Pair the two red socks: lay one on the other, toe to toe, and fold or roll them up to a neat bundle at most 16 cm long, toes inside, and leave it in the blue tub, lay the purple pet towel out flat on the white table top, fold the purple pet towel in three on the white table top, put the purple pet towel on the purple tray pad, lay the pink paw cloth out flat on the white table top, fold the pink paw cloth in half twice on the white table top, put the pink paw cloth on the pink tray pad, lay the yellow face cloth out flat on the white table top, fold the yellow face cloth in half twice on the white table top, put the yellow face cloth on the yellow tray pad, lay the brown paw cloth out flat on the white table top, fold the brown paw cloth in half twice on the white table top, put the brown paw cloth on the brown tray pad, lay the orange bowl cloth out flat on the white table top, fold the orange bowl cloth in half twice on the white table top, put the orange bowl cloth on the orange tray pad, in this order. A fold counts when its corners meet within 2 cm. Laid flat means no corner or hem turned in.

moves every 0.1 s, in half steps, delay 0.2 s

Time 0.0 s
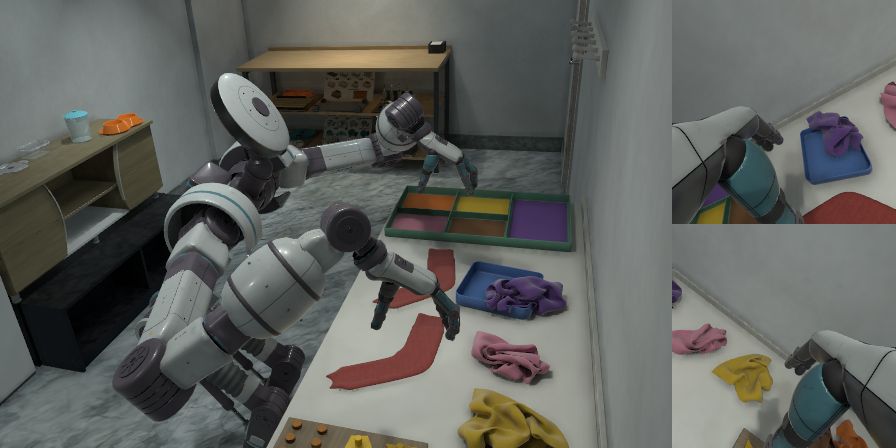C527 R526679493500600500598500481119t521487652i530630654m506630655e407681465 L566681654500600500402500519119t521513652i530370654m506370654e528686757

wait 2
R500502500 L500502500
Re492488499 Le496496503
Re488480500 Le493492505
Re484472501 Le491490506
Re480468501 Le491490506
R500502500e478462500 L500504500e489488508
Re476456500 Le488484510
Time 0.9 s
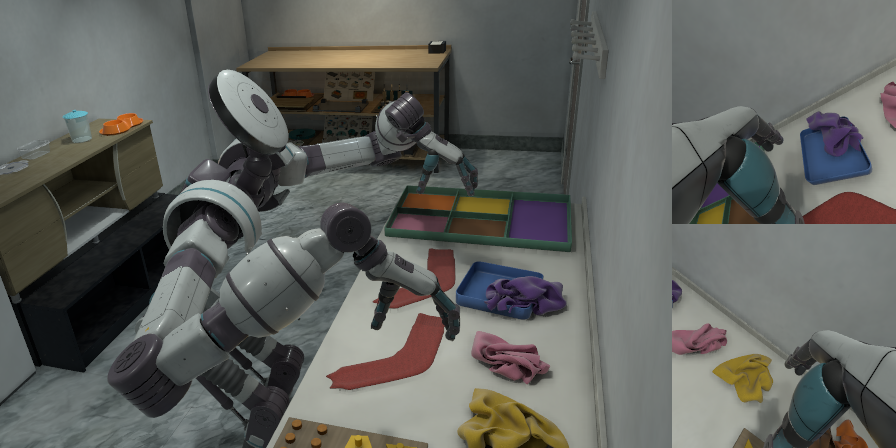C527 R526679493500600500598500481119t521487652i530630654m506630655e403676465 L566681654500600500402500519119t521513652i530370654m506370654e526684758

Re474450501 Le486482511
Re472442503 Le486480511
Re474438502 Le486480511
Re476440502 Le485482509
Re476436502 Le483478509
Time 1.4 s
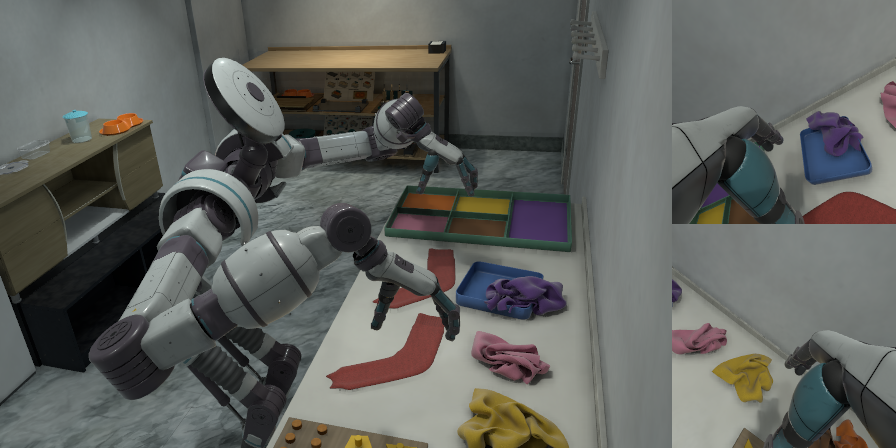C527 R526680493500600500598500481119t521487652i530630654m506630655e397663465 L566681654500600500402500519119t521513652i530370654m506370654e523679760

Re478434502 L500502500e482474511
R500502500e482438503 Le482474511
Re486446502 Le482476511
Re488452502 Le481474509
Re490456502 Le481472509
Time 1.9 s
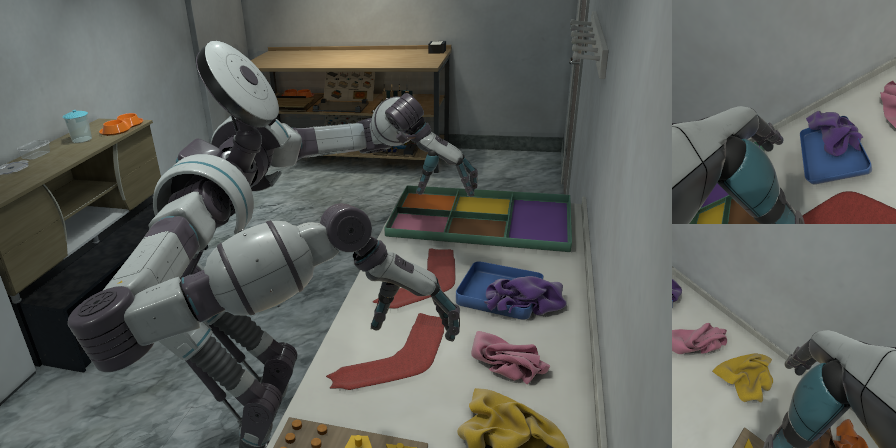C527 R526680493500600500598500481119t521487652i530630654m506630655e392649466 L566681654500600500402500519119t521513652i530370654m506370654e518672763

Re492462501 Le481470509
Re494468501 L500502500e481470509
Re496472501 Le481472507
Re496474503 Le479470508
Re496476503 Le477466508
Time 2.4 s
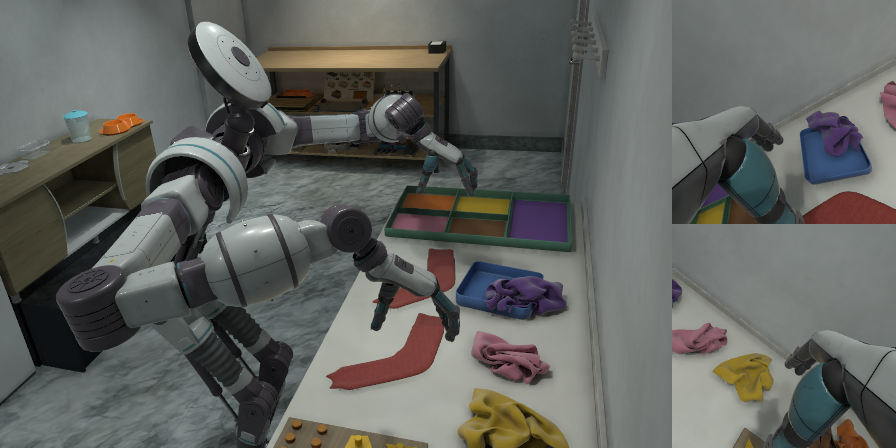C527 R526680493500600500598500481119t521487652i530630654m506630655e391640466 L566682654500600500402500519119t521513652i530370654m506370654e514665765

R500500500e498480502 Le477462508
Re499484504 Le477464506
Re499486504 L500500500e477462506
R500500500e499490504 L500498500e478466504
R500498500e499494504 L500498500e482474503
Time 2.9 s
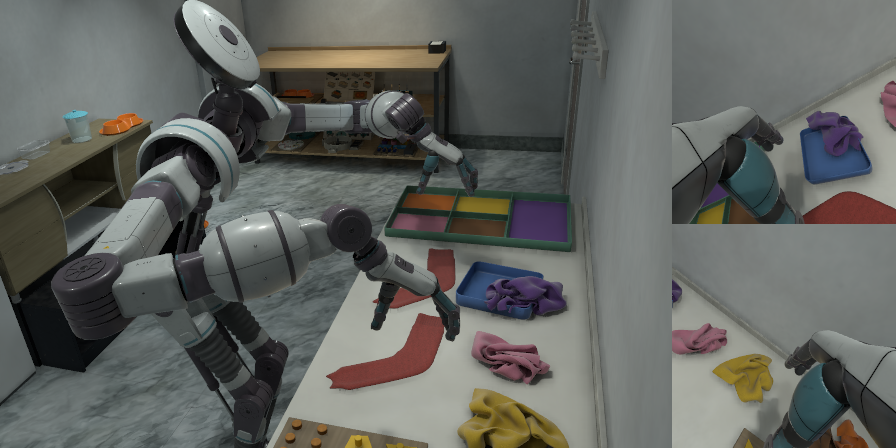C527 R526680493500600500598500481119t521487652i530630654m506630655e390635467 L566682654500600500402500519119t521513652i530370654m506370654e508655766

Re499496504 Le488482502
L500498500
R500496500e498496502 L500496502e494488501
hold
hold
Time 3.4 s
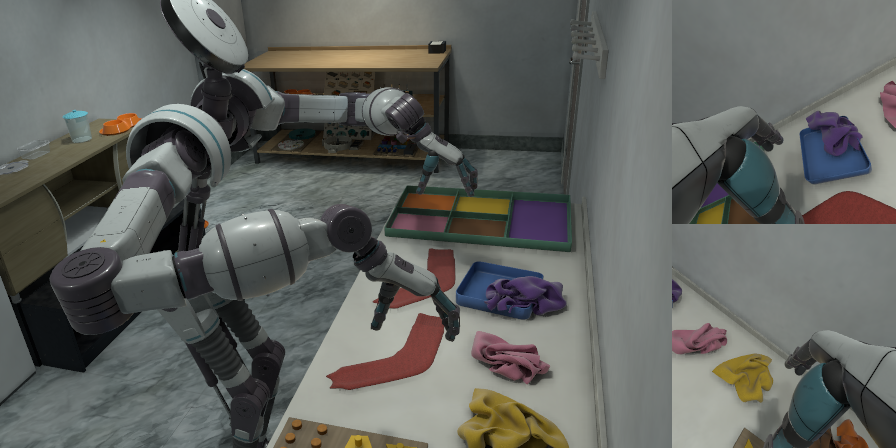C527 R526680493500600500598500481119t521487652i530630654m506630655e390634468 L566682654499600500402499519119t521513652i530370654m506370654e505651767

hold
hold
hold
hold
R500498522500498500500t500501500 L500498502500504500500t500499500i500501500
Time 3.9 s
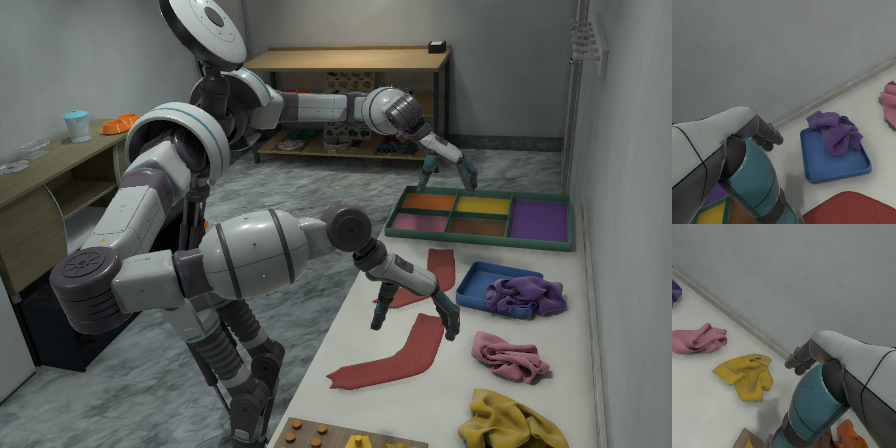C527 R526679493500600500598500481119t521487652i530630654m506630655e389634468 L567681654500600500402500519119t521513652i530370654m506370654e505650767

R498498547500496500500t500505501i500497501m500498500 L501498508500510500500t500494501i500504501m500502500
R496500572500492500500t500501500i500499500m500499500 L502500514500516500500t500499500i500501500m500501500
R495500588500490500500t500502501i500496501m500495500 L503502516500520500500t500498501i500502501m500505500
R495504602500490500500t500506502m500498500 L501506518500524500500t500499500i500502500
R496506604500488500500t500514503i500495502m500496501 L501508520498526500500t500495501i500504501m500501500
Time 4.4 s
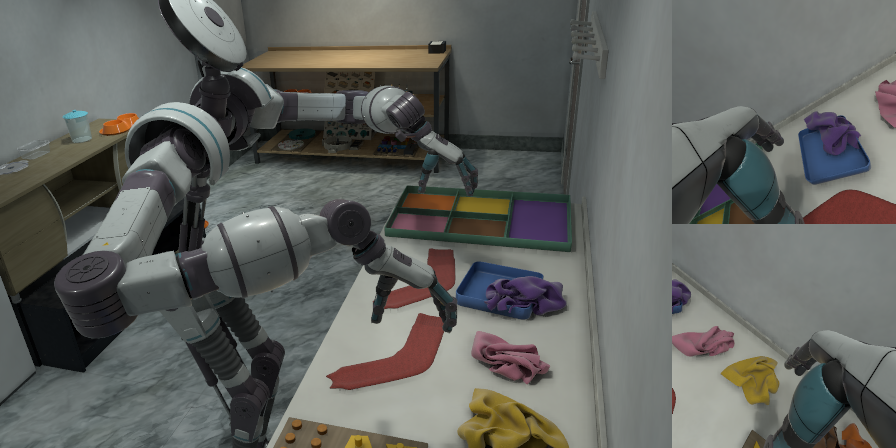C527 R526680504500600500599500485119t521489652i530627654m506629654e393638469 L567681655500600501404500527118t522510653i530373654m506371654e502649770

R494510605500488500500t500503500i500496500m500498500 L503510520498526500500i500504500m500502500
R494512605500488500500t500500499i500496500m500495500 L503512520498526498500t500496501i500501500
R493518603500488502500t500497498 L503514520498526500500t500487502i500507501m500506500
R495520598500488502500t500502500i500497500m500495500 L502516522500526500500t500498500i500501500m500502500
R496522596500488500500t500501500i500499500m500500499 L501518520500526500500t500499499i500503500m500504500
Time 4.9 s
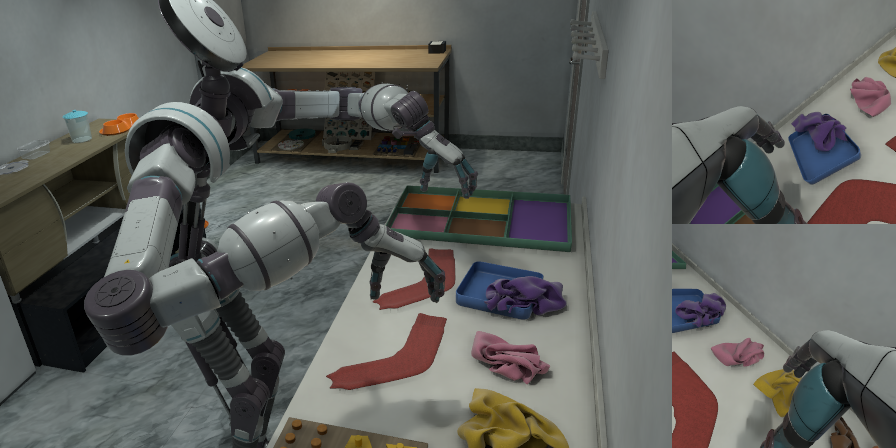C527 R524682531500600500600499495106t522496654i530621655m506623655e404653472 L567684660500600500413500549109t522505654i530377655m506376654e495648777

R496524594502488500500t500508501i500495501m500497500 L501522520498526500500t500502498i500502499m500505500
R497524590502488500500t500500499i500500499m500499500 L501524520498526500500t500498499e481490518
R497526588500488500500t500503499i500497499m500495500 L501526520500526500500t500496500i500503500m500505500
R497530586500488500500t500502499m500495500 L501526518500526500500i500501500m500501500
R496532584500488502500t500505500i500495500m500495500 L501530518498526500500t500489501i500507501m500503500
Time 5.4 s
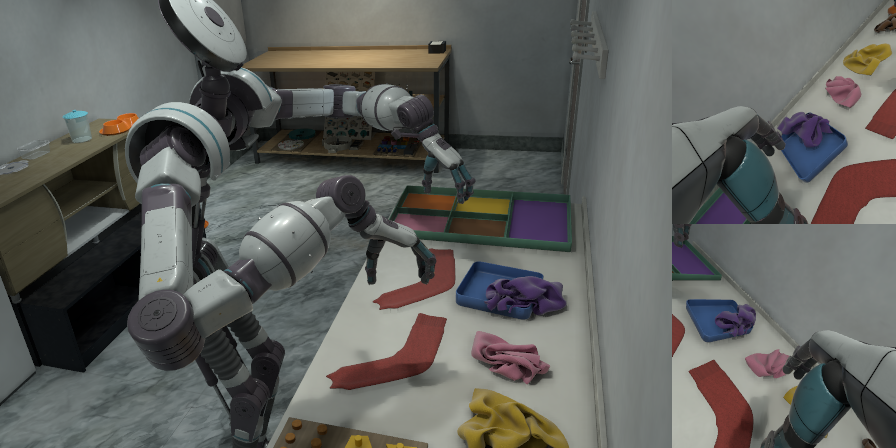C527 R523689556500600500600500506098t522500653i530617655m506619654e417667479 L568690666500600500427500569097t522500653i530383655m506383654e490646782

R498532582500486500500t500504500i500494500m500495500 L503530520498524500500t500499500i500501500m500501500
R498532580500488500500t500507501i500495501m500498500e539552540 L502532522500524500500t500497500i500503500m500505500
R497536576500488500500t500517501i500490501m500495500 L499536520500526500500t500499499i500502499m500505500
R497538574500488500500t500503500i500497500m500498500 L499536518500526500500t500497500m500505500
R498540571500488500500t500501499i500497499m500495500 L501540518500526500500t500496500i500504500m500505500
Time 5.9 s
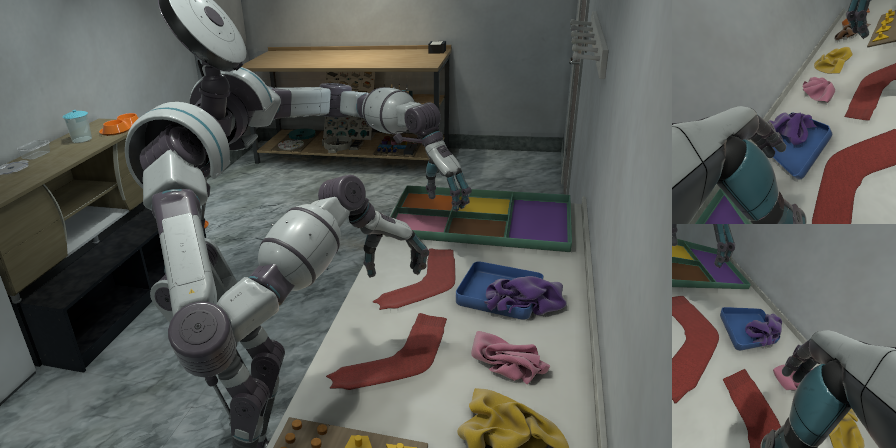C527 R522697577500600500599500517085t522507653i530611655m506613654e428680488 L568698671501600500445500584087t522495654i530387655m506387654e487647784

R500540569502488500500t500497499i500498499m500495500 L501540518500526502500t500496500i500506500m500505500
R499540567502488500500t500501500i500497500m500495500 L501540520500526502500t500496500m500505500
R497542567500488500500t500503500i500496500m500495500 L501540520500526500500t500496500i500505500m500505500
R497542565500488500500t500502500i500499500m500499500e519542541 L499542518500526500500t499500500i500501500m500501500
R498544561500488500500t500509500i500494500m500498500 L499544518500526500500t500492500i500506500m500502500
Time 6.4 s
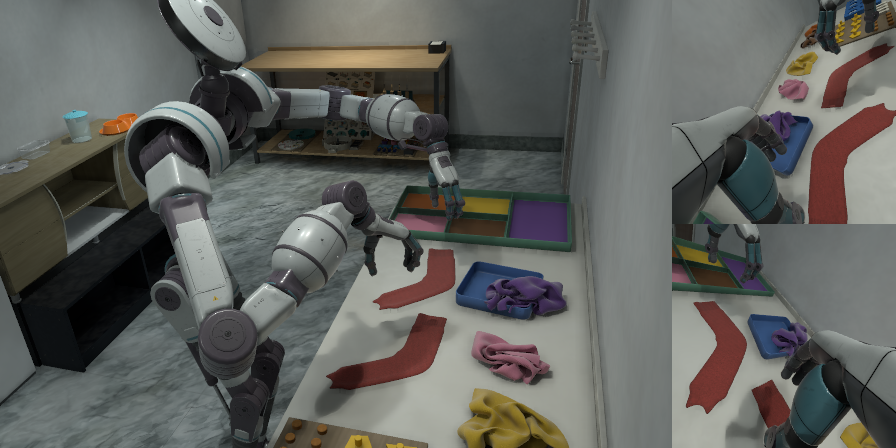C527 R522708596500600500596500527073t522512653i530604654m506606654e436690498 L568708676500600500467500595074t522489653i530395654m506395654e486650784

R500546557502488500500t500501500i500498500 L501544518500526500500t500499500i500501500
R499548555502488500500t500503500i500495500m500495500 L501546518500526500500t500497500i500504500m500505500
R499552553500490498500t499502500i500497500m500495500 L499550518500526500500t500497500i500505500m500505500
R499558551500490498500t500504500i500495500m500495500 L499556518500528500500m500505500e510518486
R498564547502490500500t500504500i500496500m500495500 L499564518502528502500t500496500i500505500m500505500
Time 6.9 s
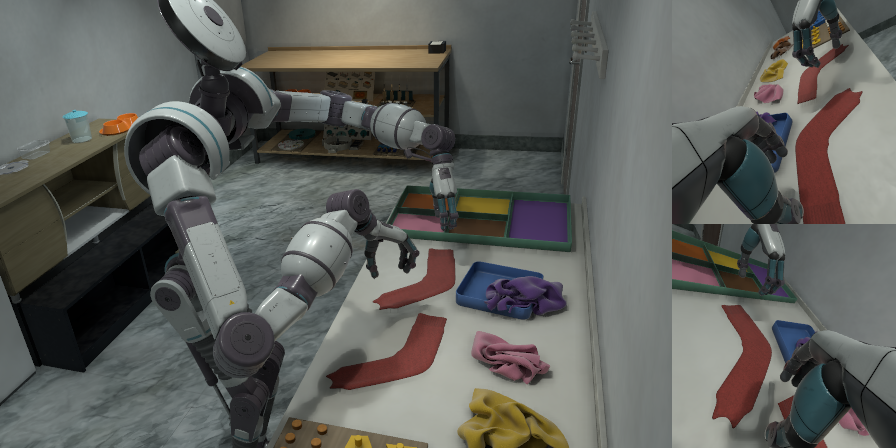C527 R521720611499600500593501538064t522516653i530599654m506601654e440699508 L568720681501600500491501600065t521485653i530399655m506399654e487655782

R501566538502492500500t500504500i500496500m500495500 L501564516502526502500t500496500i500504500m500505500
R501556526502494500500t500501500i500499500m500499500e487524520 L500556510500520500500
R499542518500494500500t500509499i500494499m500497499 L499542508500516500500m500501500
R500522510t499500500i500499500m500499500 L499522504t500491499i500507499m500503499
Rt500503500i500498500 Lt500499500i500501500m500501500
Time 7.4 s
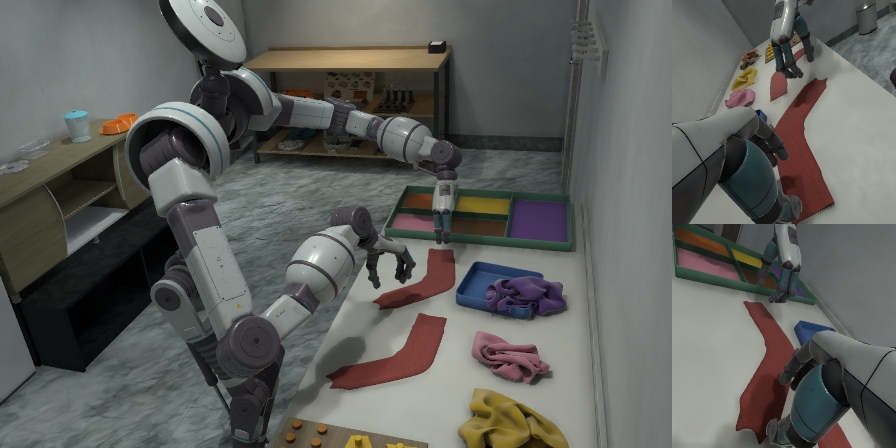C527 R521736622499600500590501544053t522521653i530594654m506596654e438705514 L568736685500600499513501599053t522479653i530406655m506406654e489661777

Rt500497501i500502501m500499501 Lt500498500i500501500m500502500
Rt500499500 Lt500503500i500497500m500499500
L500502500i500498500m500499500
R502508500 L500508500
R502516500 L498516498
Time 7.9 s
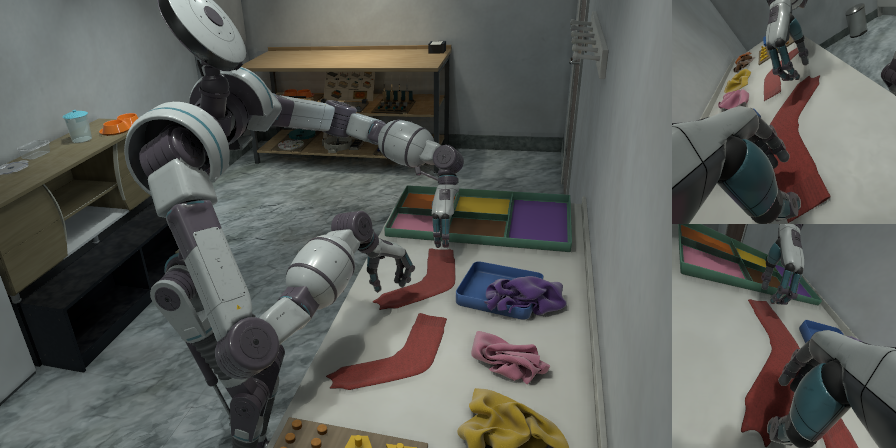C527 R521737622500600500589500545050t521523653i530593655m506593655e438706514 L568737685500600500516500599048t522476653i530408654m506407654e489662777

R502526502 L497526496
R504532501 L497532494
R507536503 L497536494
R507534503 L497534494
R504530501 L497528496
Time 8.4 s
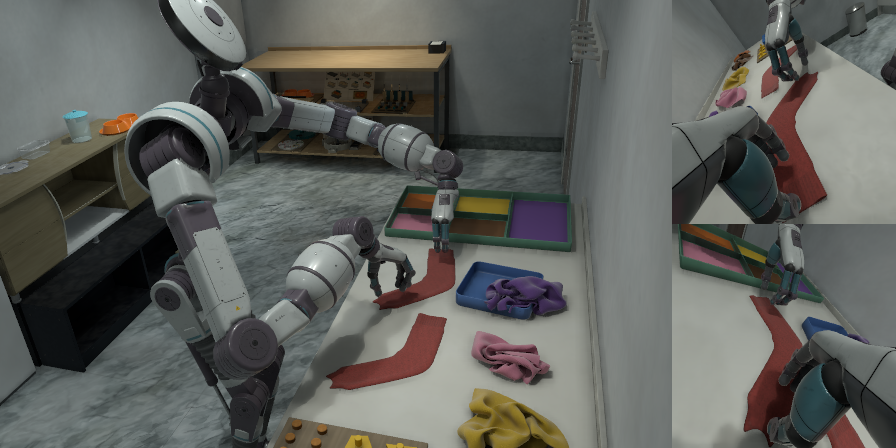C527 R522743623499600500589501545050t521523653i530593655m506593655e437707515 L567743684500600500516500599050t521477653i530407654m506407654e489665775

R502522500 L498520498
R500512500 L498512500
hold
hold
hold
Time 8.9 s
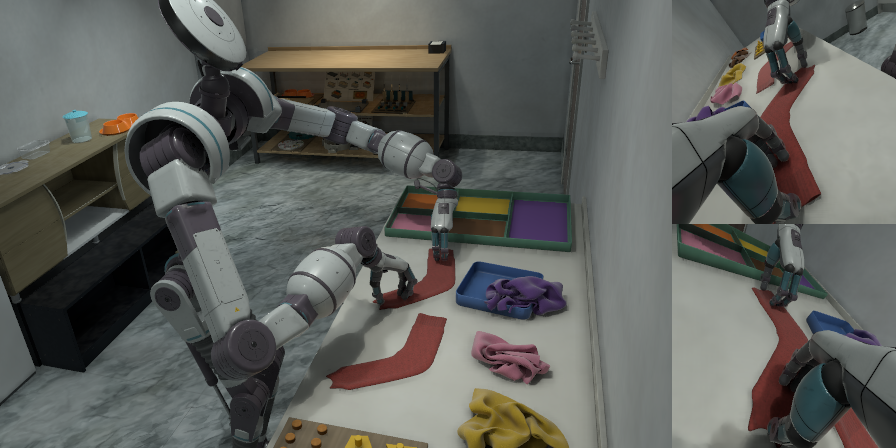C527 R523749623500600500589500545050t521523653i530593655m506593655e436708516 L567749684500600500516500599050t521477653i530407654m506407654e489667774

R500502500
R500504500 L500502500
hold
R500502500 L500504500e502494500
R500504500e492506503 L500504500
L500504500
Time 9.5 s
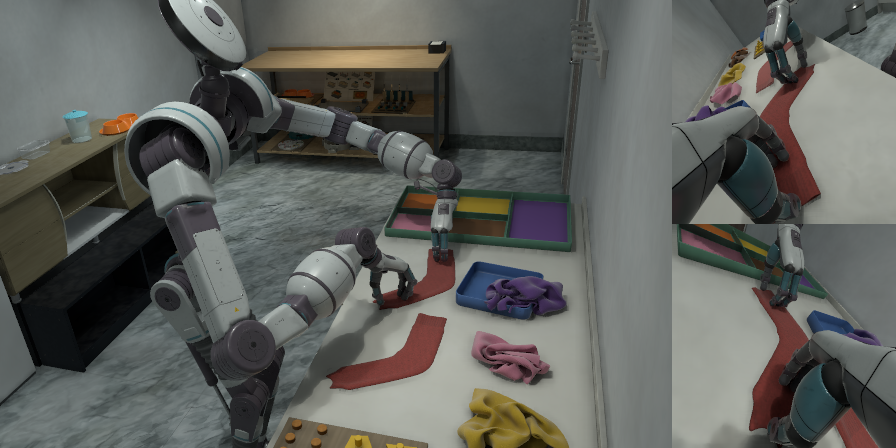C527 R523749623500600500589500545050t521523653i530593655m506593655e435708516 L567749684500600500516500599050t521477653i530407654m506407654e489667774

R500504500m499500499
hold
hold
Lt500500501
Rm500501501
R502504500i501501499 Lm499500501
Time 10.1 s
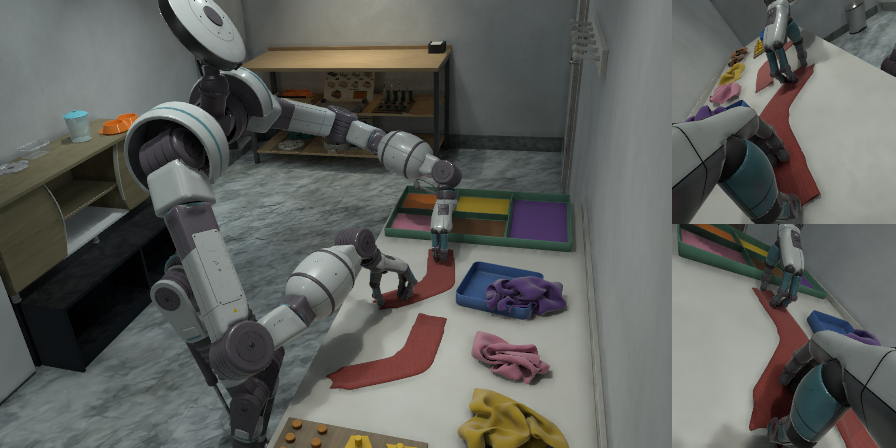C527 R523750623500600500589500545050t521523653i529593655m505593654e435709517 L567750684500600500516500599050t521477654i530407654m506407654e490666774

L500506500
R502506500 Lt501500500
L502508500
hold
R502508500i500500501m501501501 L502510500m501500500
Rt500499501 Lt501499500
hold
Lm500499500
Rm500501501
Rt500502500i500498500m500499501 Lt500497500i500501501m500502500
Rt500505499i500497500m500499500 Lt500495499i500502500m500501500
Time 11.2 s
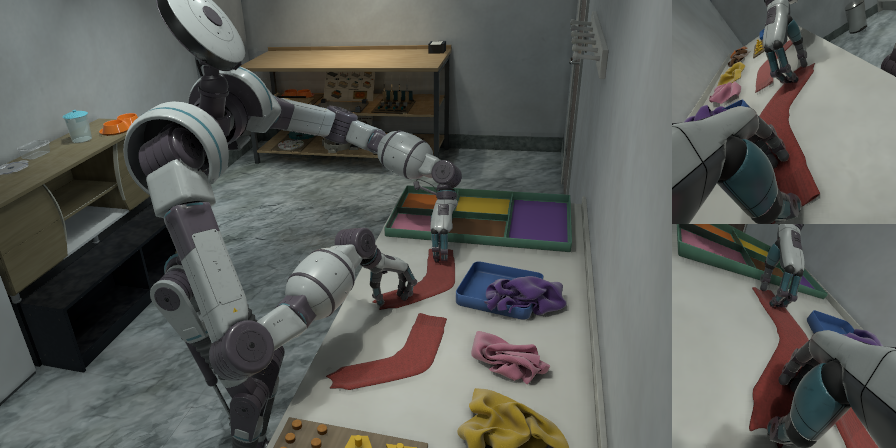C527 R523750623500600500589500545049t521523654i530592655m506592654e435709517 L567750683500600500516500599050t521477653i530407655m506408654e490666774

Rt501513498i499492499m500497499 L500510502t501485498i500508499m500505499
Rt502520496i499488498m500494499 Lt502476495i500514497m500508498
R500508498t502521495i500487497m500493498 Lt503473494i500516497m500509498
Rt502520495i500486497m500491499 Lt502478494i500515497m500509498
Rt500509498i500492498 L502504500t501491498i500508498
Rt499499501i500498500m500497501 Lt499503502i500502500m500503501
Rt499493503i500501501 L500502502t499508503i500499501
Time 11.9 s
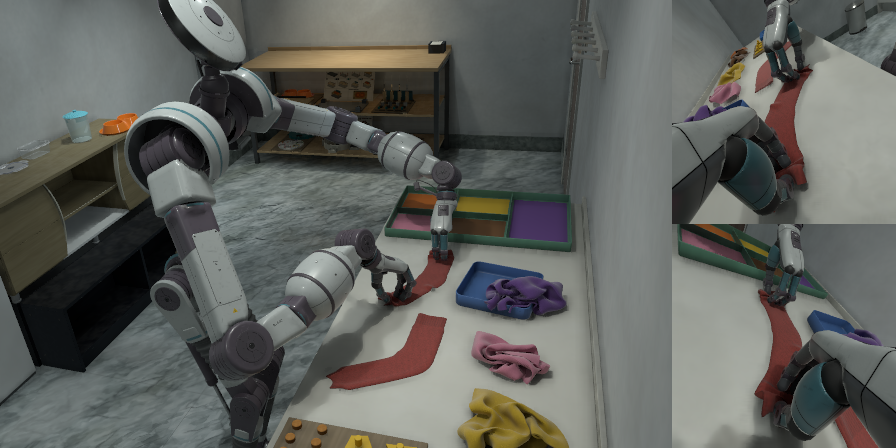C527 R523750623500600500589500545011t523549648i530577652m506583652e434709517 L566750683500600500516500599006t524448647i530424652m506418652e490667774

Rt499491503i500503501m500501501 Lt499510504i500497502m500499502
Rt499488503i500505502m500502502 Lt499513503i500494502m500497501
Rt499487503i500507502m500503502 Lt499514503i500492502m500496501
Rt499488502i500507502 Lt499513502m500496501
Rt500491501i500506501m499503501 Lt499511502i500494501m500497501
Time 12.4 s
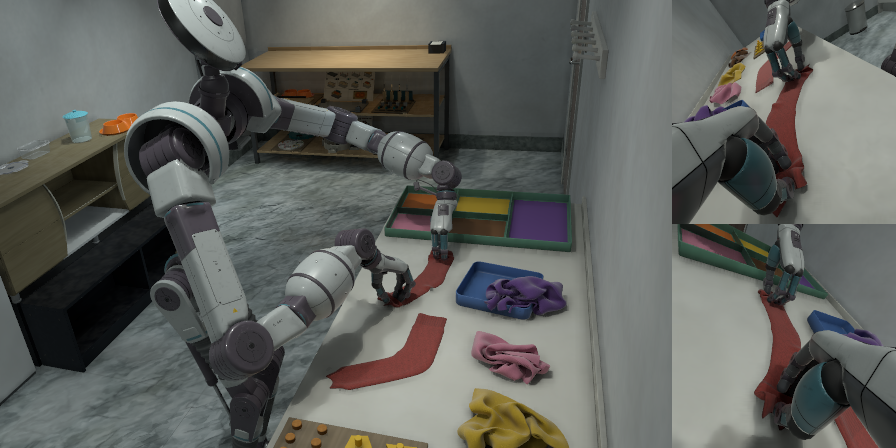C527 R523750623500600500589500545021t522540651i530580653m506582653e434709517 L566750683500600500516500599019t522459651i530421653m506418653e489667774

Rt500497501i500501501m499500501 Lt500503502i500499501m500500501
R502506500t500503500i500499500 Lt500497500
Rt501512499i500495499m500498500 Lt501489498i500506499m500503499
Rt502519495i500490497m500496498 Lt502482496i500511497m500506498
Rt502522494i500487497m501494498 Lt502482495i500512497m500506498
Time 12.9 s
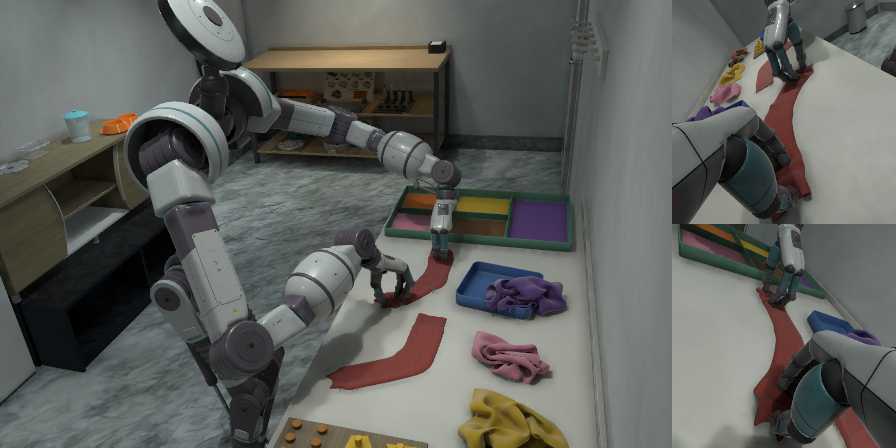C527 R523750623500600500589500545029t521533653i530583654m506583654e435709517 L566750683500600500516500599030t521467653i530416655m506416655e489666774

Rt502522493i500485496m501492498 Lt502478492i500515495m500508497
Rt501515494i500488496m500493498 Lt502482493i500513496m500507498
Rt501513495i500488496m500493499 Li500512496m500507498
Rt501514495i499487496m500494499 L500502502t501487495i500513496
Rt501514494i499486495m500494499 Lt501486494i499514495m500504499
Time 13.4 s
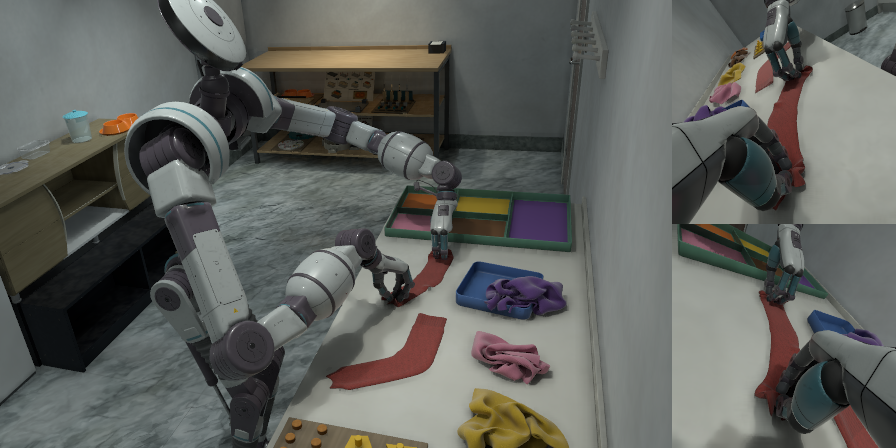C527 R523750623500600500589500545000t523554648i530573652m506575652e435709517 L567750683500600500516500599000t523446648i530427652m506425651e489667774

Rt502516494i499484495m500494499 Lt501485494i499515495m500504500
Rm500494498 Li499516495m500504500
R502502498t502517493i500483494m500494498 Lt502484494
Rt502518492i500482493m500493497 L502502500t502483493i500517494m500504499
Rt502519492 Lt502482493i500518494m500505499
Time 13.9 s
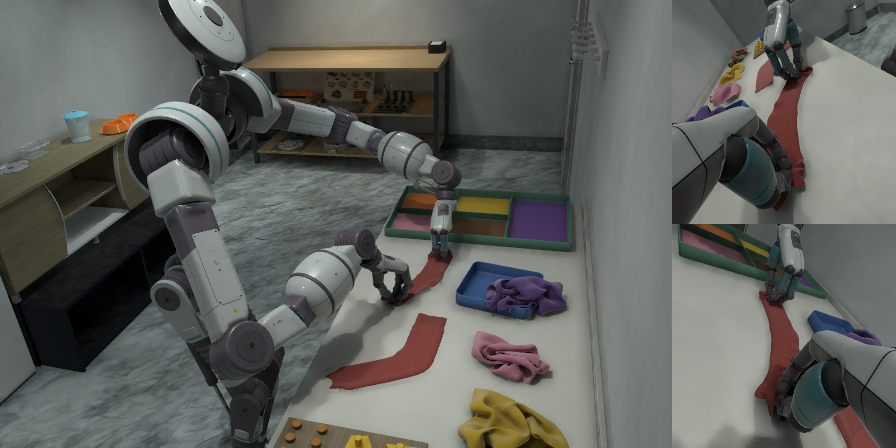C527 R523750623500600500589500545000t523554649i529573654m506572652e435709517 L566750683500600500516500599000t523445649i529427653m506430652e489667774

Rm501494498 Li500519493
Lt502482492i499519493
Ri499481493 L500504502t502481491i499520492m500505498
Rm500495498
Rt502519492
Rm500495498 Lt502480492
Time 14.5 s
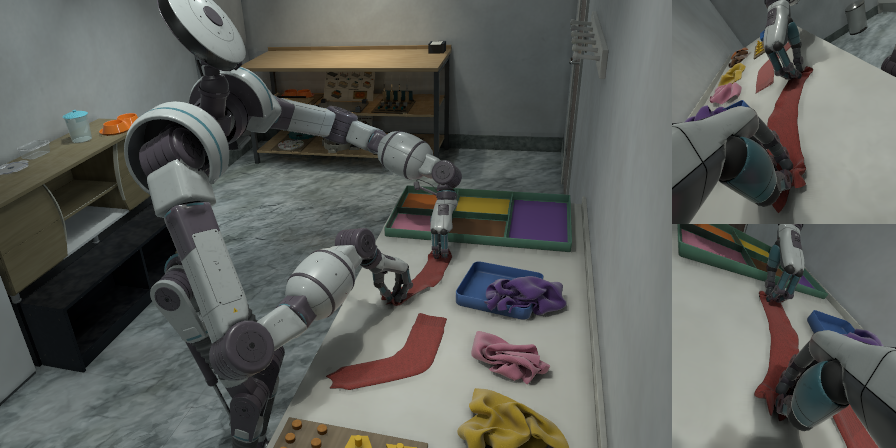C527 R523750623500600500589500545000t523554650i529573654m506569652e435709517 L567750683500600500516500599000t523445649i531427654m506433651e489667774

Rt502520491
Ri500480492m500495498 Lm501503499
Lt501480491i498521492
R504496501 L500496498m501504499
R511484504t502520491m501495498 L499484492i497522492
R517466507 L500466486
R520450509 L499450480t502479490i498522491m500504498
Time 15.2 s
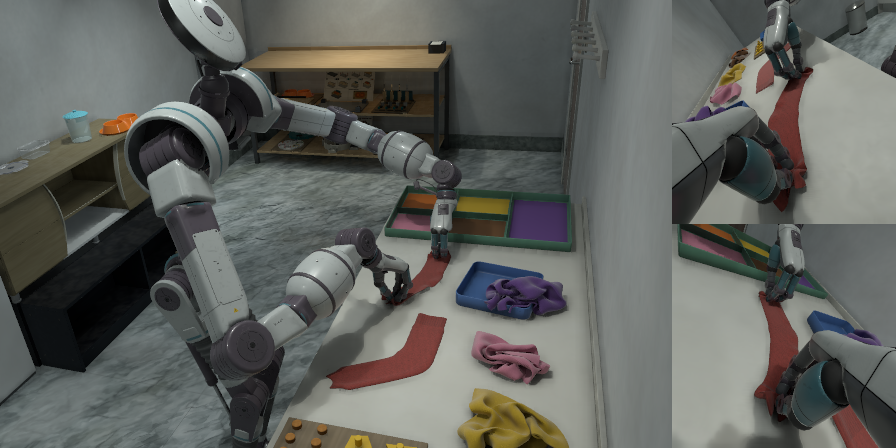C527 R524749624500600500589500545000t523555650i529573654m506568652e436709517 L566748683500600500516500599000t523444650i531427655m506434652e489666774

R513438506t502520491 L496438476i500523491
R506428499500502500500m500496498 L493430473500502500500
R498420490e521482492 L495422470500504500500e514472502
R495418481500502500500 L495418468t502478490m500505498
R492424475500504500500 L494422467500502502500
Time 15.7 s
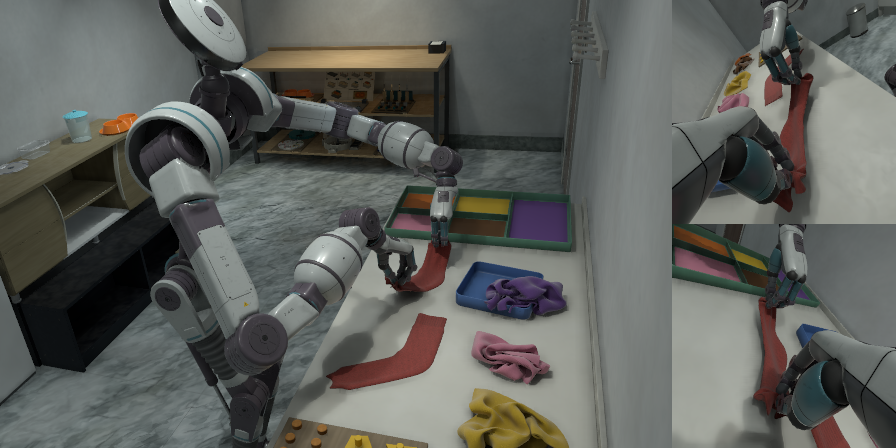C527 R526732624500600500590500544000t523555650i529573654m506568652e444704517 L566732677501600500517500599000t523444650i532429655m506434652e491661775

R491434469 L494434467500504502500
R492454467500504502500 L494452463
R494474465 L495474458500504500500t503478490
R492488463498504502500e480490477 L494490456500504500500
R491494459498504500500 L494496454500504500500
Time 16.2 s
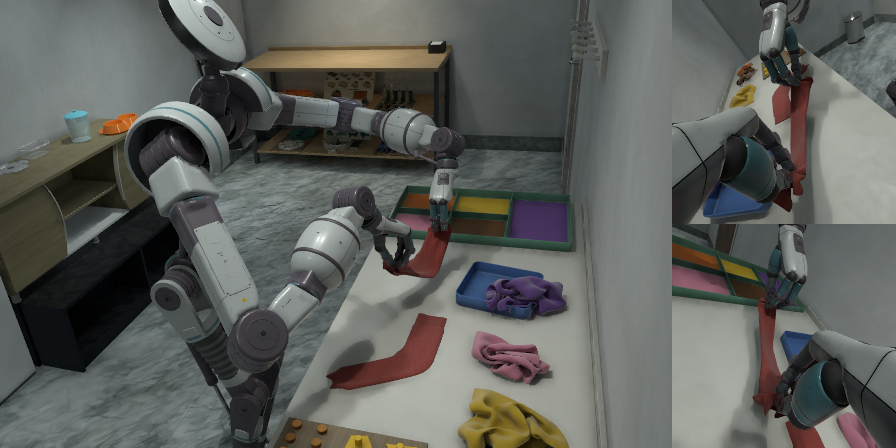C527 R524717616500600501591500542000t523555650i529573654m506568652e445698510 L564716667500600500520500598000t522444650i532429655m506434652e496658772

R489496459500504500500 L493496450e524502476
R488494455500504500500 L493496446500504500500
R488496453 L492496443498504500500
R489496449500504500500 L492496443498504500500
R489498447500504500500 L492498441500504500500
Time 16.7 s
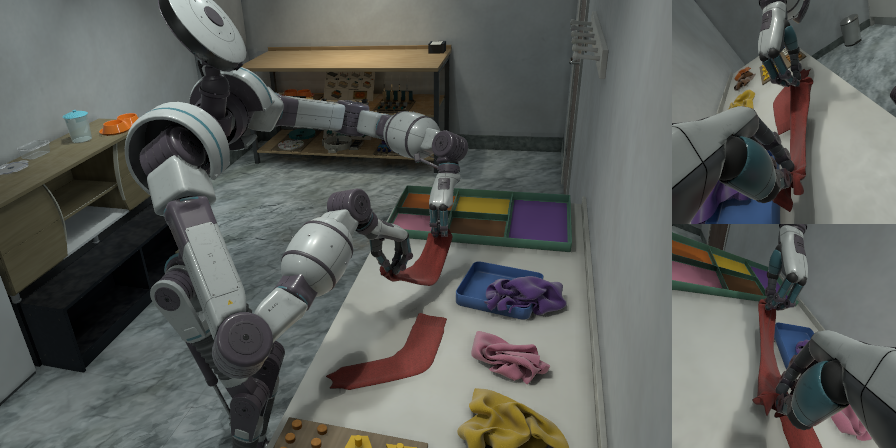C527 R521715605500600500592500539000t523555650i529573654m506567652e437694502 L562715654500600500523500597000t522443650i532429655m506434652e502659765

R486500446500504502500 L493498436500504500500
R488500441500504502500 L492498432500504500500
R487498437500504500500 L492500432500504500500e529506454
R484498434500504500500 L492500430500504498500
R484498432500504500500 L491498426500504498500
